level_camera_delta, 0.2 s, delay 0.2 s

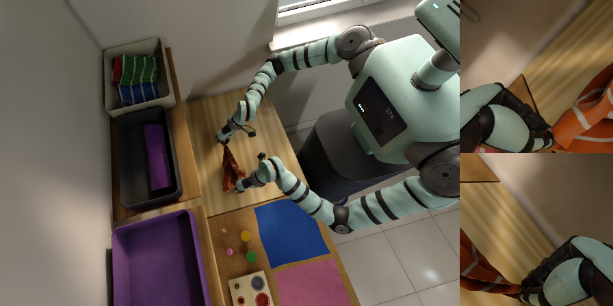R -81 820 403, -6 100 -2, -94 -7 -34, 0, tips 11 30 105, 17 41 105, 4 40 106. L -4 835 201, -3 100 -1, 94 3 33, 0, tips 12 -31 105, 17 -43 106, 3 -42 106. Base. Camera 955, -6 92 40, 100 7 0

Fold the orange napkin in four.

R527465511501498496501t502513496i500493497m500494497 L519458503501511497501t501486495i499508497m501504498 B500500500
